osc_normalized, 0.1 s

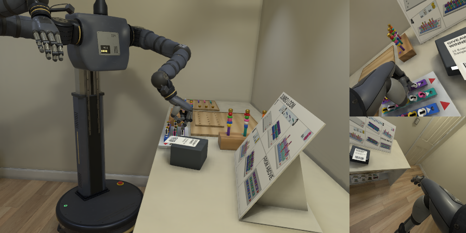R 415 -401 350, 0 0 -100, 98 -18 0, 96, tips 15 -30 113, 21 123 113, 4 124 114, -13 124 110, -29 118 91. L 599 50 76, 0 -1 -100, -68 -73 0, 0, tips 21 -44 81, 17 -47 124, 6 -44 75, -10 -40 66, -22 -38 60. Base. Camera 1311 -760 410, -66 70 -26, 72 69 4

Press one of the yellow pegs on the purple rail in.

[0.000, 0.000, 0.000, 0.000, 0.000, 0.000, -1.00, 0.000, 0.000, 0.000, 0.000, 0.000, 0.000, 0.000, 0.000, 0.000, 0.000, 0.000, 0.000, 0.000, 0.000, 0.000, -0.049, 0.045, 0.002, 0.000, 0.000, 0.000, 1.00, 0.000, 0.000, 0.000, 0.007, 0.015, -0.002, 0.000, 0.000, 0.000, 0.000, 0.000, 0.000, 0.000, 0.000, 0.000, 0.000, 0.000, 0.000]
